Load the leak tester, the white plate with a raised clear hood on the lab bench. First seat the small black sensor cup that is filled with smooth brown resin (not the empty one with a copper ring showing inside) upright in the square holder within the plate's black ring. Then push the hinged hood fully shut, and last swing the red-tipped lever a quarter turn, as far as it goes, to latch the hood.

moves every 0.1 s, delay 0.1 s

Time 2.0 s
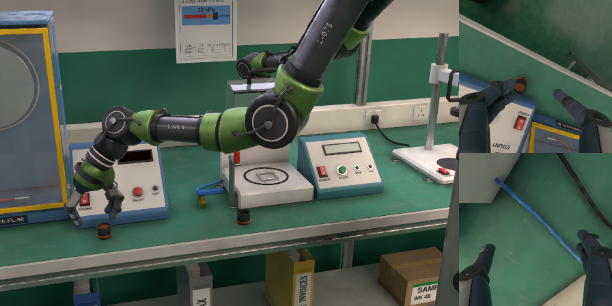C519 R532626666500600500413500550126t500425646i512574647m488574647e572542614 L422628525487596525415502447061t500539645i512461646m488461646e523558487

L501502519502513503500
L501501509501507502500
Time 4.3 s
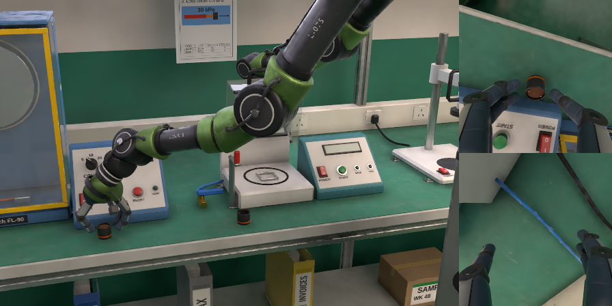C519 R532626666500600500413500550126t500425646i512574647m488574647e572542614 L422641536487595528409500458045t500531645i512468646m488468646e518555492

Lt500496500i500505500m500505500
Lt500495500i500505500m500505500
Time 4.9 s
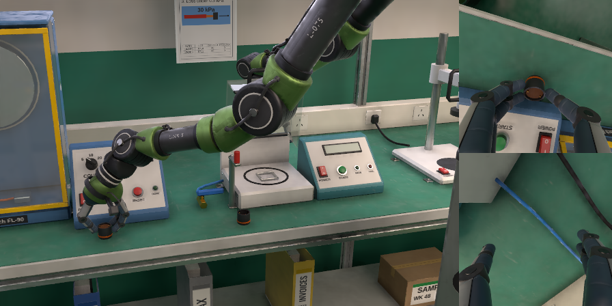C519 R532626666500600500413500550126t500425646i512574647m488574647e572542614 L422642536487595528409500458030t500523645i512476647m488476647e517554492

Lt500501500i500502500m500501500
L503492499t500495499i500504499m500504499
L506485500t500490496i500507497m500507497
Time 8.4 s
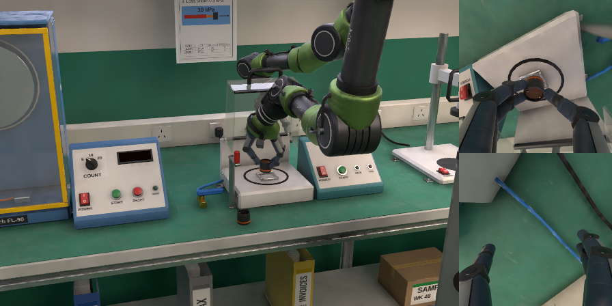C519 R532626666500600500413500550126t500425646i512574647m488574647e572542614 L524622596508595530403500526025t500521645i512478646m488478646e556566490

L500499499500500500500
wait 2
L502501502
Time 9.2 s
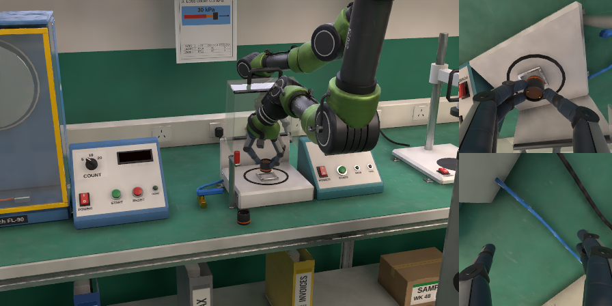C519 R532626666500600500413500550126t500425646i512574647m488574647e572542614 L524624599508595530403500526025t500521645i512478646m488478646e556565494

L503511503
L502510499
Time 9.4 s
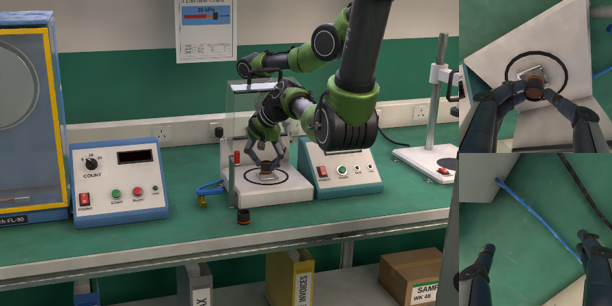C519 R532626666500600500413500550126t500425646i512574647m488574647e572542614 L525625600508595530403500526025t500521645i512478646m488478646e555565494

L501508498t500490497i500509497m500509497
L500504498t500496499i500504499m500504499
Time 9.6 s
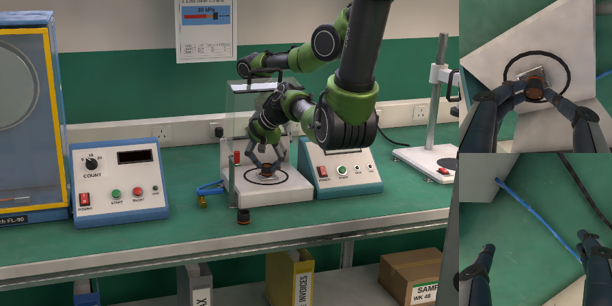C519 R532626666500600500413500550126t500425646i512574647m488574647e572542614 L525627601508595530403500526025t500521645i512478646m488478646e555564495

L500499498t500501500i500499500m500499500
Lt500502500i500498500m500498500
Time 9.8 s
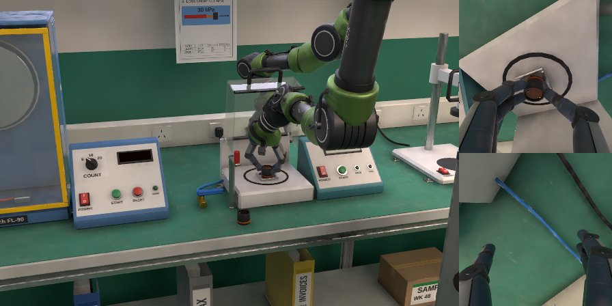C519 R532626666500600500413500550126t500425646i512574647m488574647e572542614 L525629600508595530403500526026t500521645i512478646m488478646e555564495

Lt500503500i500497500m500497500
Lt500504500i500496500m500496500
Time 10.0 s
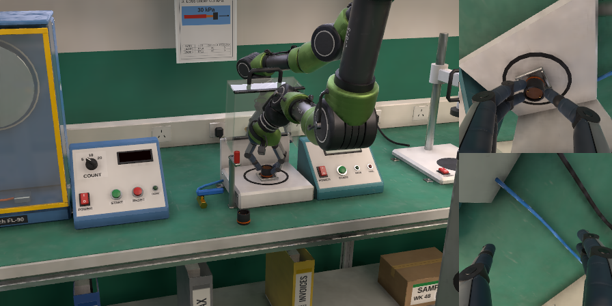C519 R532626666500600500413500550126t500425646i512574647m488574647e572542614 L525628600508595530403500526029t500523645i512477647m488477647e555564495

Lt500511500i500490500m500490500
Lt500512500i500489500m500489500
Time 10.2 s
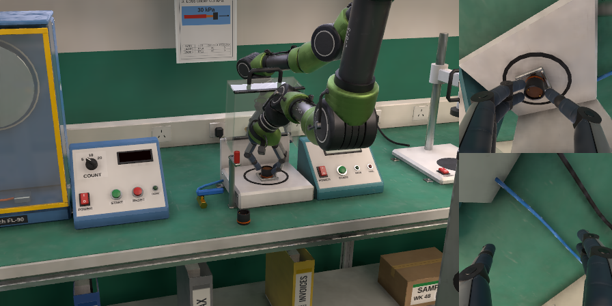C519 R532626666500600500413500550126t500425646i512574647m488574647e572542614 L525628600508595530403500526034t500525645i512475647m488474647e555564495

hold
Lt500505500i500495500
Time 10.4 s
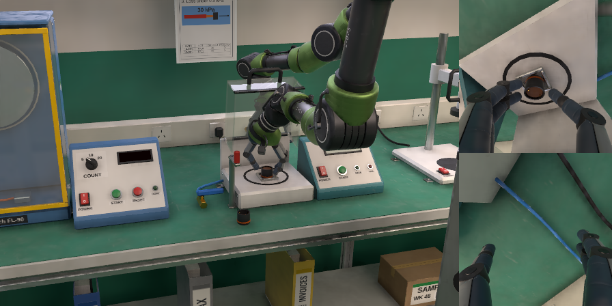C519 R532626666500600500413500550126t500425646i512574647m488574647e572542614 L525628600508595530403500526046t500532645i512469647m488469647e555564495

hold
L501494497
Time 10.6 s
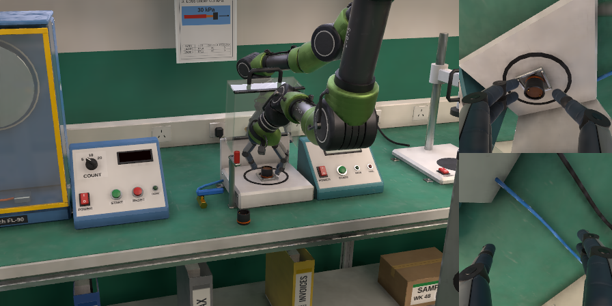C519 R532626666500600500413500550126t500425646i512574647m488574647e572542614 L525628600508595530403500526054t500536645i512465647m488465647e555564495

L502485493
L503475487
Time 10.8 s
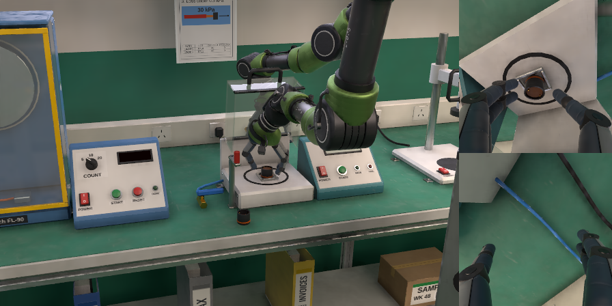C519 R532626666500600500413500550126t500425646i512574647m488574647e572542614 L525628600508595530403500526055t500537645i512464647m488464647e556565494

L504466479
L505457473501500501500
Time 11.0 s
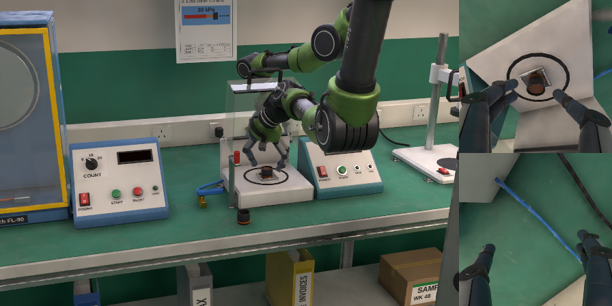C519 R532626666500600500413500550126t500425646i512574647m488574647e572542614 L526622598508595530403500526055t500537645i512464647m488464647e556566490

L505450470t500499500i500501500m500501500
L504444471
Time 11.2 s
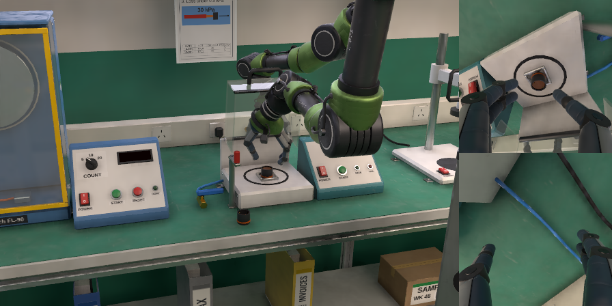C519 R532626666500600500413500550126t500425646i512574647m488574647e572542614 L526616594507595531403499526055t500537645i512464647m488464647e557566487

L503440473500500501500t500494499i500505499m500505499
L501438478499501501500t500495500i500505500m500505500
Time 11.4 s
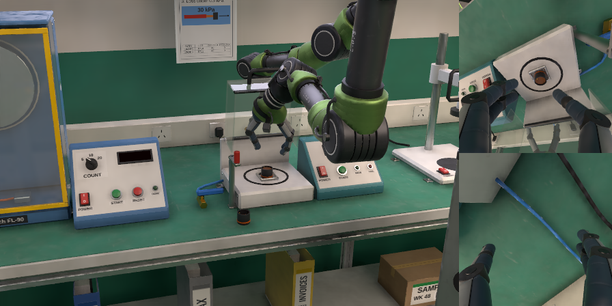C519 R532626666500600500413500550126t500425646i512574647m488574647e572542614 L527606589507595531403498526054t500536645i512465647m488465647e558567483

L500436482499501502500t500495500i500506500m500505500
L498435489498502502500t500496501m500504501
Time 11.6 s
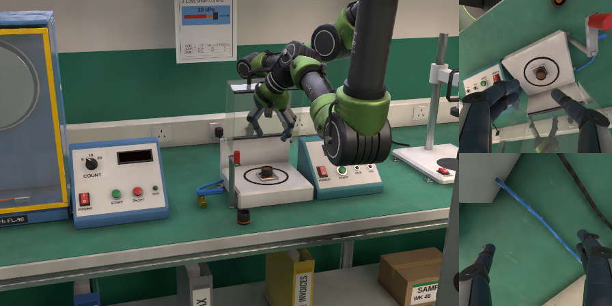C519 R532626666500600500413500550126t500425646i512574647m488574647e572542614 L527595584506595531403498526048t500533645i512468646m488468646e558567481

L498434496498502501500t500495500i500505500m500505500
L496435506497503501500t500489500i500511500m500511500
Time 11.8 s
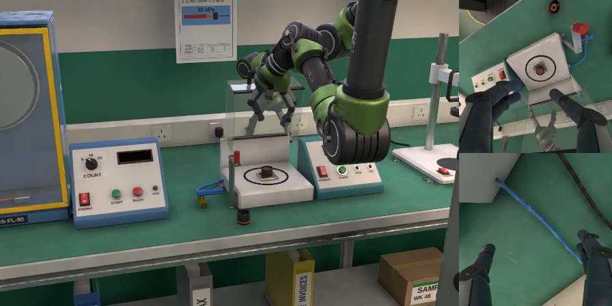C519 R532626666500600500413500550126t500425646i512574647m488574647e572542615 L527583582505595531404496527043t500530645i512470646m488470646e558567483

L494438516496503501500t500497499i500503499m500503499
L492443527495503501500t500498500i500502500m500503500
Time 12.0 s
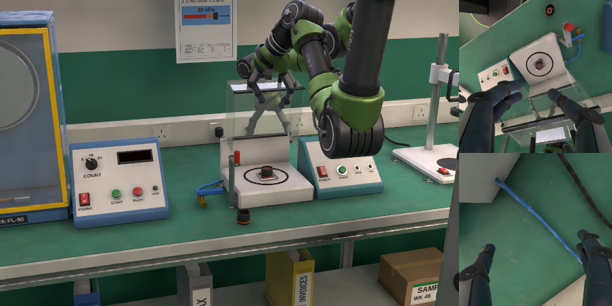C519 R532626666500600500413500550126t500425646i512574647m488574647e572542615 L526572582505596529404496528035t500526645i512474646m488474647e556566490

L491449536495504501500t500496500i500504500m500505500
L489457545494504502500t500496501i500504501m500504501
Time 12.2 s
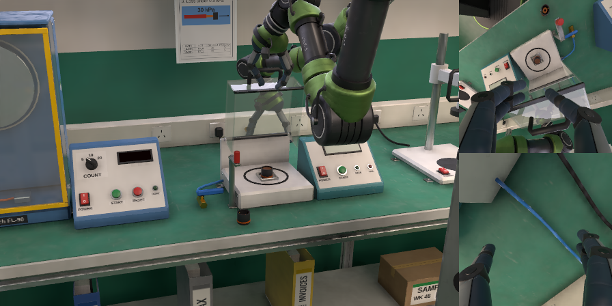C519 R532626666500600500413500550126t500425646i512574647m488574647e572542614 L525561587505596526405497530031t500524645i512476646m488476646e554562501

L488466552493505502500m500505500
L488479557492505502500t500496500i500505500m500505500
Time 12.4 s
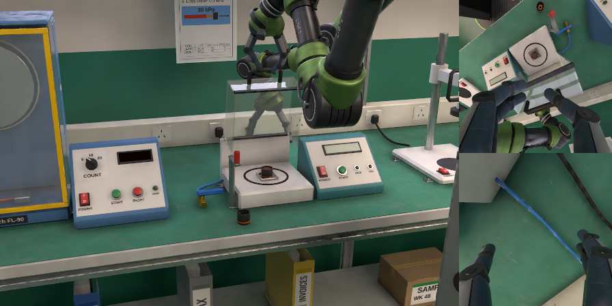C519 R532626666500600500413500550126t500425646i512574647m488574647e572542614 L522551597504598521406497534024t500521645i512479647m488480647e550553520

L488491561492505502500t500495500i500506500m500506500
L490506559492504502500t500494500m500505500
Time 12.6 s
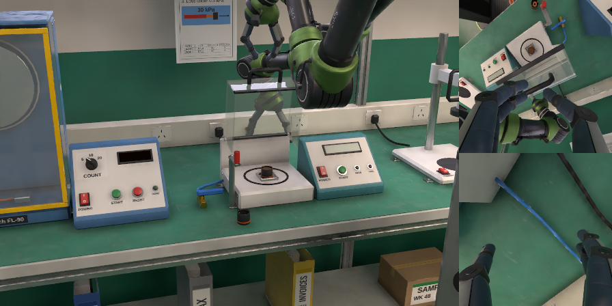C519 R532626666500600500413500550126t500425646i512574647m488574647e572542614 L520548608504599515407498537020t500519646i512482647m488482647e548546530

L493519553492504502500t500495500i500505500m500505500
L497532541493503503500t500495500i500506500m500505500
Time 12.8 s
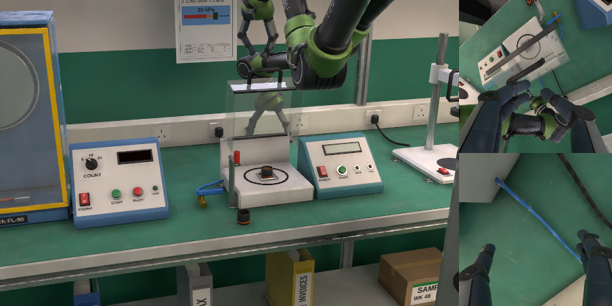C519 R532626666500600500413500550126t500425646i512574647m488574647e572542614 L518548617504599511408499539015t500516646i512484647m488485647e547542534

L500542529494502503500t500495500m500505500
L502543517496501503500t500495500i500506500m500505500
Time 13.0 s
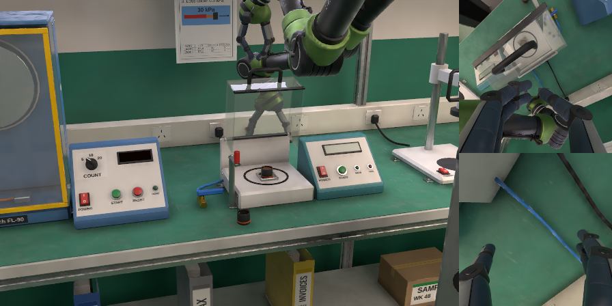C519 R532626666500600500413500550126t500425646i512574647m488574647e572542614 L517553626503600505409500541009t500514646i512487647m488487647e547537540

L503538508498501502500t500495500i500506500m500506500
L502527502t500495500i500506500m500506500
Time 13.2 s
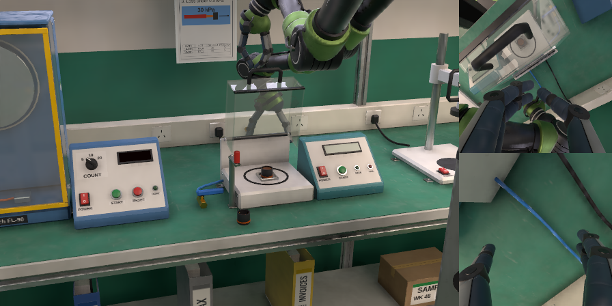C519 R532626666500600500413500550126t500425646i512574647m488574647e572542614 L517561630501600501409501542003t500511646i512490647m488490647e548535541

Lt500497499i500502499m500503499
L501505498t500493497i500506498m500506498
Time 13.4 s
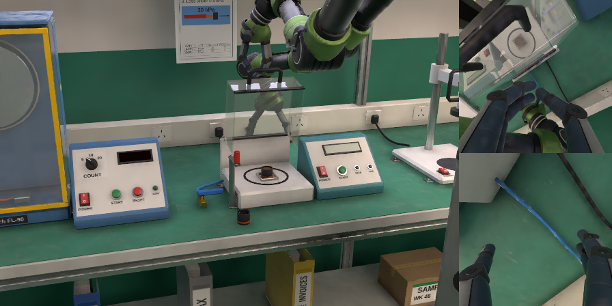C519 R532626666500600500413500550126t500425646i512574647m488574647e572542614 L518567631500600500409500542000t500508646i512493647m488493647e548535541

Lt500489495i500509496m500509496
Lt500488494i500510496m500510496
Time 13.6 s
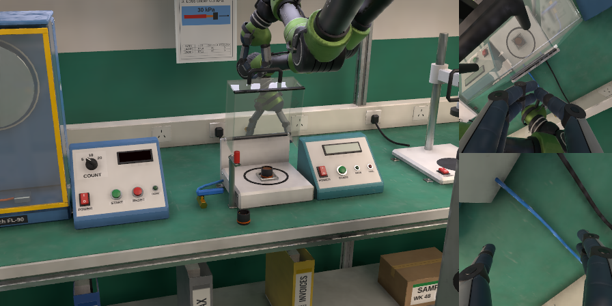C519 R532626666500600500413500550126t500425646i512574647m488574647e572542614 L518568631500600500409500542000t500506645i512495646m488495646e548536541

hold
L502499493t500490495
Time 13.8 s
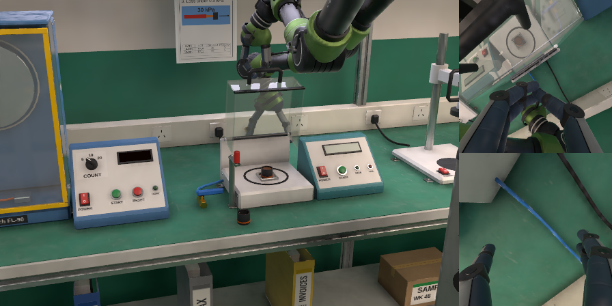C519 R532626666500600500413500550126t500425646i512574647m488574647e572542614 L518569631500600500409500542000t500503644i512497646m488497646e548536540

L504501484
L506503473
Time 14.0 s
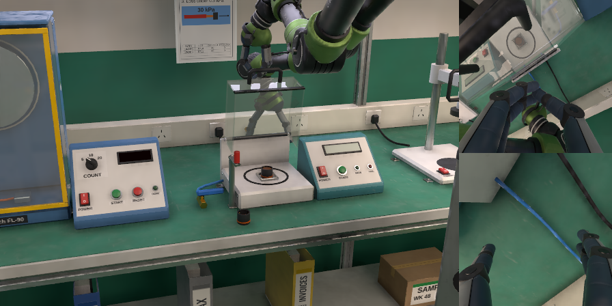C519 R532626666500600500413500550126t500425646i512574647m488574647e572542614 L518569630500600501409500542000t500503644i512497646m488497646e548536540

L508505465
L510507459
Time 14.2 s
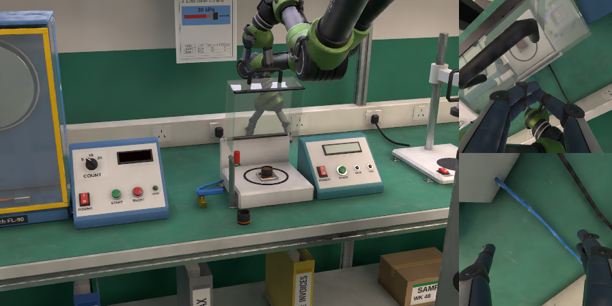C519 R532626666500600500413500550126t500425646i512574647m488574647e572542614 L519569625500600501409499542000t500503644i512498646m488497646e549540537

L513512453
L514518450
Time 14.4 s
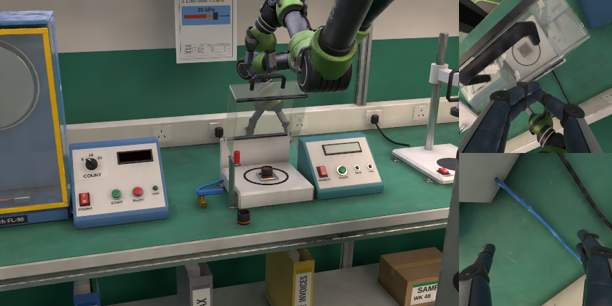C519 R532626666500600500413500550126t500425646i512574647m488574647e572542614 L522571616500600501409499542000t500503644i512498646m488497646e551548528

L514524451
L513530453
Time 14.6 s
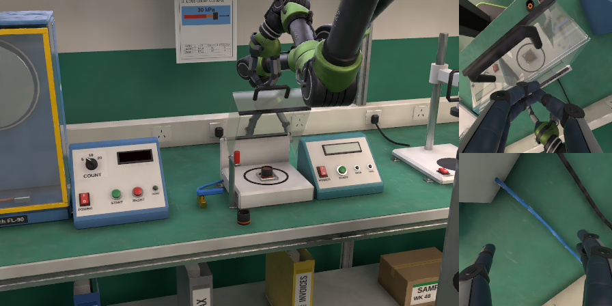C519 R532626666500600500413500550126t500425646i512574647m488574647e572542614 L523574609500600501409499542000t500503644i512498645m488497646e552551524

L511535455
L509540460
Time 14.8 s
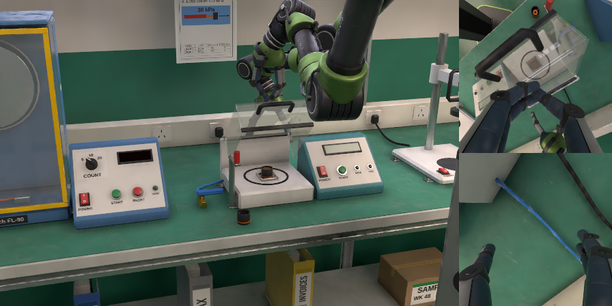C519 R532626666500600500413500550126t500425646i512574647m488574647e572542614 L526580601500600501409499542000t500503644i512498645m488497646e554556516

L508543465
L506544473
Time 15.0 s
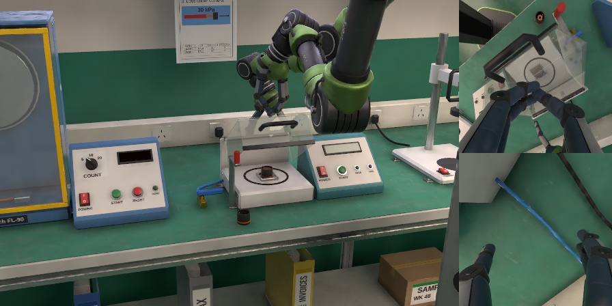C519 R532626666500600500413500550126t500425646i512574647m488574647e572542614 L527587594500600501409499542000t500503644i512498645m488497646e555560507

L504542479
L503537486
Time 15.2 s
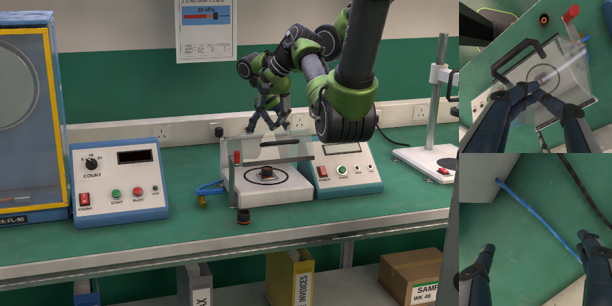C519 R532626666500600500413500550126t500425646i512574647m488574647e572542614 L528596589500600501409500542000t500503644i512498645m488497646e556563500

L502531490
L502523494
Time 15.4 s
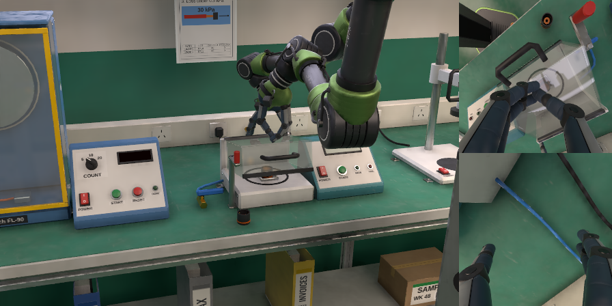C519 R532626666500600500413500550126t500425646i512574647m488574647e572542614 L529604587500600500409500542000t500503644i512498645m488497646e557564495

L502517496
L501511498
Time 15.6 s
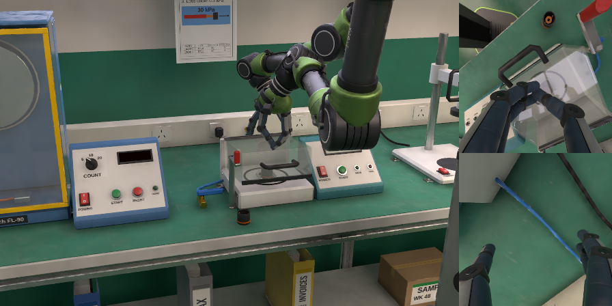C519 R532626666500600500413500550126t500425646i512574647m488574647e572542614 L529607586500600500409500542000t500503644i512498645m488497646e557565494

L501507498
L501505498
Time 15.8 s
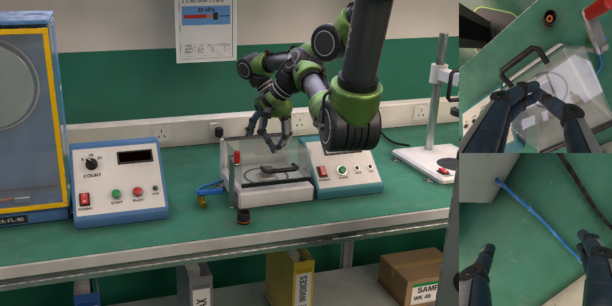C519 R532626666500600500413500550126t500425646i512574647m488574647e572542614 L529609586500600500409500542000t500503644i512498645m488497646e557565493

L501504499
L501504499
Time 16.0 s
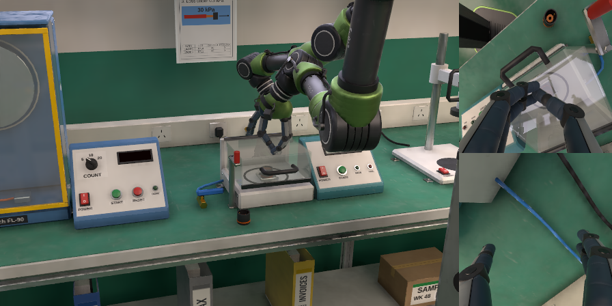C519 R532626666500600500413500550126t500425646i512574647m488574647e572542614 L529609586500600500409500542000t500503644i512498645m488497646e557565493

L501504499
L500504499
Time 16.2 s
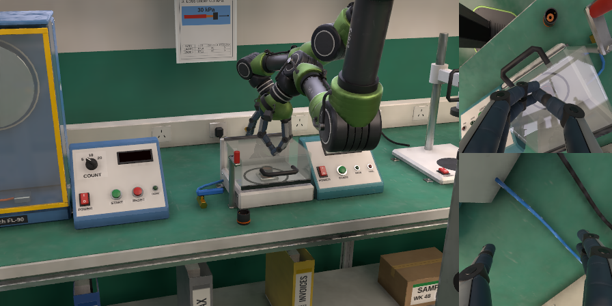C519 R532626666500600500413500550126t500425646i512574647m488574647e572542614 L529610586500600500409500542000t500503644i512498645m488497646e557565493

L500504499
L500504499
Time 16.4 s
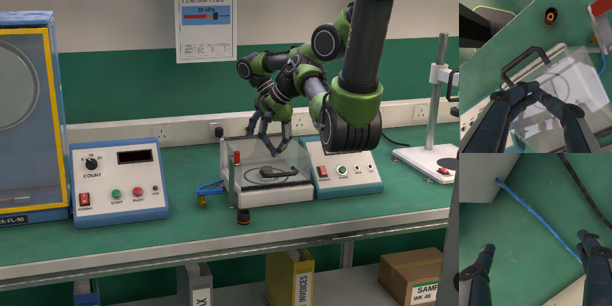C519 R532626666500600500413500550126t500425646i512574647m488574647e572542614 L529611586500600501409500542000t500503644i512498646m488497646e557565493

hold
hold
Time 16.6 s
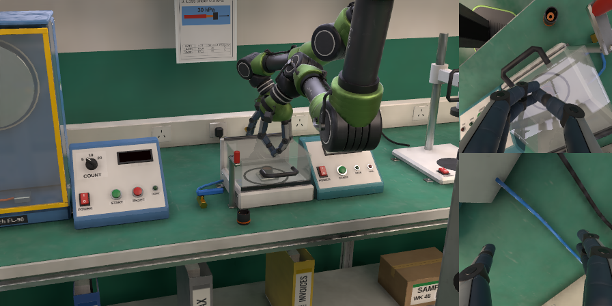C519 R532626666500600500413500550126t500425646i512574647m488574647e572542614 L529611586500600501409500542000t500503644i512498645m488498645e557565493

L499502498
L497496496t500492496i500505497m500505497
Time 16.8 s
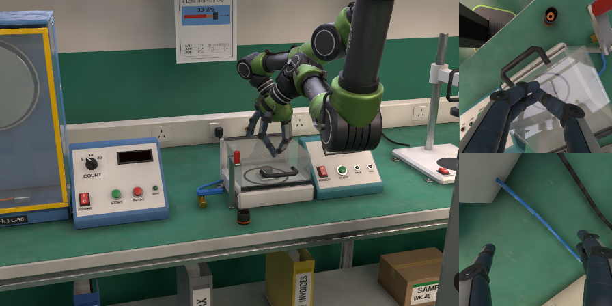C519 R532626666500600500413500550126t500425646i512574647m488574647e572542615 L529611586500600501409500542000t500503644i512498645m488498645e557565493

L492488494t500499499i500500499m500500499
L485480489t500513501i500487501m500488501
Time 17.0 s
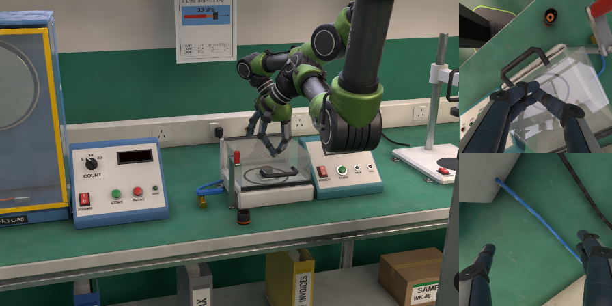C519 R532626666500600500413500550126t500425646i512574647m488574647e572542615 L529610586500600500409500542000t500503644i512497646m488497646e557565493

L478476484t500507502i500494501m500494501
L470477478t500514502i500487501m500487501
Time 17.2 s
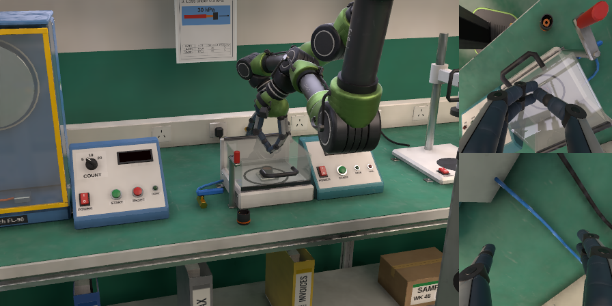C519 R532626666500600500413500550126t500425646i512574647m488574647e572542614 L524605583500600501409500542003t500511645i512490646m488491646e557565491

L464479475499500500500t500517501i500483501m500483501
L462487471t500519500i500481500m500481500
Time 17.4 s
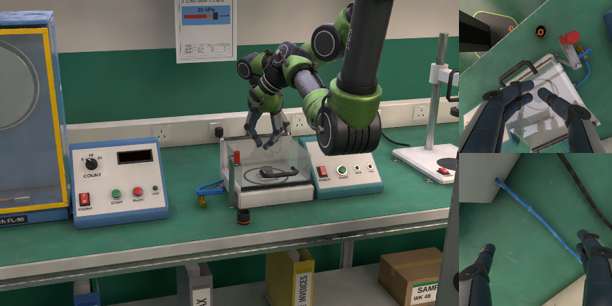C519 R532626666500600500413500550126t500425646i512574647m488574647e572542614 L520602580500600501409500542010t500514646i512487646m488487646e556566490

L463496469
L468505471
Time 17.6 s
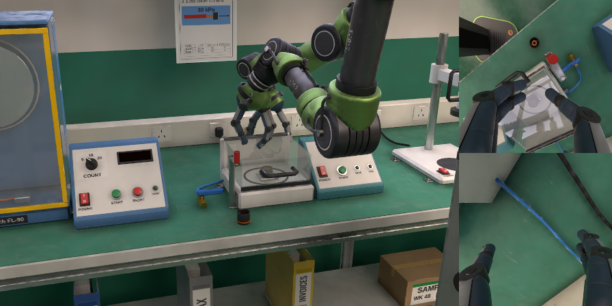C519 R532626666500600500413500550126t500425646i512574647m488574647e572542614 L513600575500600500409500542035t500527646i512475647m488475647e555566489

L475509476
L484512483
